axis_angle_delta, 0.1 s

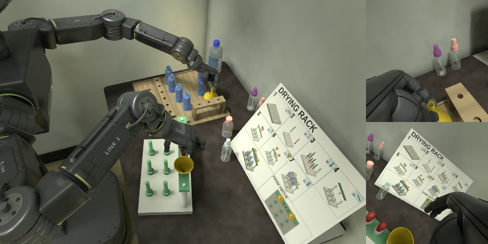R 488 -321 262, 0 0 -100, 98 -18 0, 72, tips 12 -3 105, 20 82 105, 5 82 106, -8 34 56, -18 33 50. L 701 59 95, 3 -41 -91, -99 -14 3, 6, tips 13 -30 105, 20 -48 106, 5 -49 106, -8 -35 50, -18 -34 45. Base. Camera 383 -762 875, 15 65 -75, 97 -24 -1

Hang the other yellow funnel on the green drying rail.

right position: 0.0 0.0 0.0; thumb: 0.0 0.0 0.0; index: 0.0 0.0 0.0; middle: 0.0 0.0 0.0; ring: 0.0 0.0 0.0; little: 0.0 0.0 0.0
left position: -0.5 0.8 3.5; rotation: -0.93 0.27 0.25 2.0; gripper: 0.0; thumb: 0.1 -0.8 -0.2; index: -0.1 0.4 -0.1; middle: 0.0 0.3 -0.1; ring: 0.0 0.0 0.1; little: 0.0 0.0 0.1
base: 0.0 0.0 0.0
